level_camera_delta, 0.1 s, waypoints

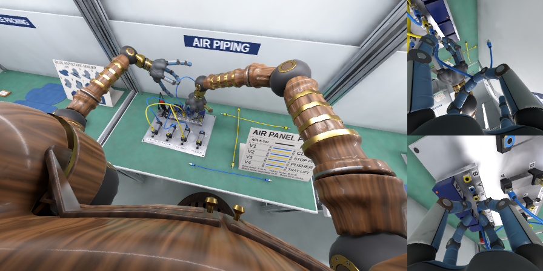R -76 763 631, -25 96 11, -96 -23 -18, 31, tips 0 -25 178, 24 0 178, -1 25 178, -24 0 178. L -145 565 715, 80 60 8, -22 16 96, 0, tips 0 8 163, 115 1 177, -1 -9 164, -116 0 177. Base. Camera 872, 0 86 50, 100 0 0

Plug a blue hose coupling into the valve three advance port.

R554493513501500501531t500486500i514500500m500517500r486500500 L503498498502504499501t500482484i500500500m501527474r500500500 B500500500
